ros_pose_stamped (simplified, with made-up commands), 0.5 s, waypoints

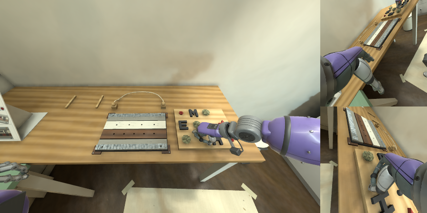R 406 -203 -3, 0 0 -100, 64 77 0, 7, tips 18 30 106, 18 60 108, 6 44 74, -10 40 66. L 191 458 108, 0 0 -100, -86 50 0, 93, tips 15 8 124, 21 -98 127, 4 -102 125, -12 -103 122. Base. Head 0 47. Camera 162 0 500, 69 0 -73, 0 -100 0
right_pose: {position: {x: 0.4061, y: -0.2026, z: -0.0031}, orientation: {x: -0.338, y: -0.941, z: 0.001, w: 0.000}}
right_gripper: {position: 0.0065}
right_thumb: {thumb_x: 0.0176, thumb_y: 0.0302, thumb_z: 0.1058}
right_index: {index_x: 0.0182, index_y: 0.0597, index_z: 0.1078}
right_middle: {middle_x: 0.0063, middle_y: 0.0437, middle_z: 0.0740}
right_ring: {ring_x: -0.0098, ring_y: 0.0402, ring_z: 0.0658}
left_pose: {position: {x: 0.1905, y: 0.4579, z: 0.1081}, orientation: {x: 0.498, y: -0.867, z: 0.000, w: 0.001}}
left_gripper: {position: 0.0934}
left_thumb: {thumb_x: 0.0149, thumb_y: 0.0084, thumb_z: 0.1242}
left_index: {index_x: 0.0208, index_y: -0.0976, index_z: 0.1266}
left_middle: {middle_x: 0.0040, middle_y: -0.1024, middle_z: 0.1253}
left_ring: {ring_x: -0.0124, ring_y: -0.1026, ring_z: 0.1216}
base: {forward: 0.0000, left: 0.0000, turn_left: 0.000}
head: {pan: 0.000, tilt: 0.816}

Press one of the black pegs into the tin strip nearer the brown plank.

right_pose: {position: {x: 0.4060, y: -0.2026, z: -0.0032}, orientation: {x: -0.339, y: -0.941, z: 0.001, w: 0.000}}
right_gripper: {position: 0.0000}
right_thumb: {thumb_x: 0.0182, thumb_y: 0.0383, thumb_z: 0.1035}
right_index: {index_x: 0.0193, index_y: 0.0518, index_z: 0.1045}
right_middle: {middle_x: 0.0063, middle_y: 0.0438, middle_z: 0.0688}
right_ring: {ring_x: -0.0098, ring_y: 0.0402, ring_z: 0.0605}
left_gripper: {position: 0.0935}
left_thumb: {thumb_x: 0.0147, thumb_y: 0.0088, thumb_z: 0.1240}
left_index: {index_x: 0.0210, index_y: -0.1012, index_z: 0.1255}
left_middle: {middle_x: 0.0040, middle_y: -0.1026, middle_z: 0.1253}
left_ring: {ring_x: -0.0125, ring_y: -0.1029, ring_z: 0.1215}
base: {forward: -0.0001, left: 0.0002, turn_left: 0.000}
head: {pan: 0.000, tilt: 0.817}
